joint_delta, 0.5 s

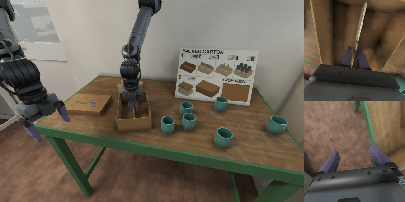R joints -26 13 -16 98 -12 -69 -16, 227 -199 132, 0 0 -100, -73 69 0, 94. L joints -29 9 -35 81 15 -51 12, 106 115 47, 0 0 -100, 20 98 0, 20. Torso joints 786. Base. Camera 679 31 484, -78 25 -57, 32 95 -2

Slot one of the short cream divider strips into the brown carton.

L458557459638547426464500 B500500500
